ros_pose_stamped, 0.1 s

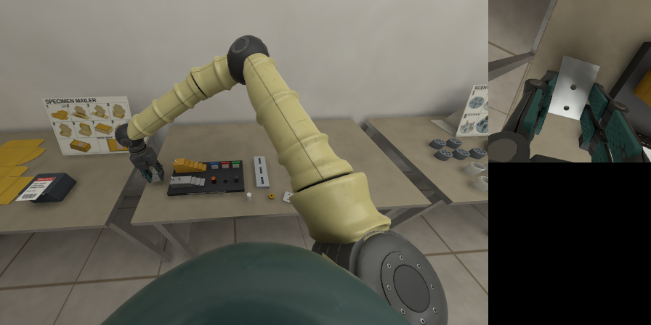R 730 106 56, 0 0 -100, -24 -97 0, 40. Base. Head -28 47. Camera 121 -37 653, 60 -32 -73, -47 -88 0
pose: {position: {x: 0.7297, y: 0.1059, z: 0.0561}, orientation: {x: -0.993, y: 0.120, z: 0.000, w: 0.000}}
gripper: {position: 0.0396}
base: {forward: 0.0000, left: 0.0000, turn_left: 0.000}
head: {pan: -0.488, tilt: 0.824}

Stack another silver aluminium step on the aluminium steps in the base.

pose: {position: {x: 0.7221, y: 0.0958, z: 0.0801}, orientation: {x: -0.962, y: 0.272, z: 0.000, w: 0.000}}
gripper: {position: 0.0277}
head: {pan: -0.487, tilt: 0.824}
